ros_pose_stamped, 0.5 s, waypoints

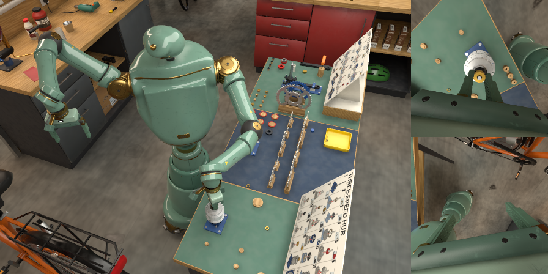R 306 -420 1269, 0 0 -100, 0 -100 0, 110. L 544 91 1009, 0 0 -100, -98 -21 0, 24. Base. Camera 1226 52 2143, -68 3 -73, 13 99 -8
right_pose: {position: {x: 0.3063, y: -0.4196, z: 1.2690}, orientation: {x: -1.000, y: -0.001, z: -0.001, w: 0.000}}
right_gripper: {position: 0.1100}
left_pose: {position: {x: 0.5437, y: 0.0913, z: 1.0086}, orientation: {x: -0.778, y: 0.628, z: 0.001, w: 0.001}}
left_gripper: {position: 0.0239}
base: {forward: 0.0000, left: 0.0000, turn_left: 0.000}

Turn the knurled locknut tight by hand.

right_pose: {position: {x: 0.3057, y: -0.4194, z: 1.2691}, orientation: {x: -1.000, y: -0.001, z: -0.001, w: 0.000}}
left_pose: {position: {x: 0.5441, y: 0.0912, z: 1.0091}, orientation: {x: -0.886, y: 0.464, z: 0.001, w: 0.001}}
left_gripper: {position: 0.0339}
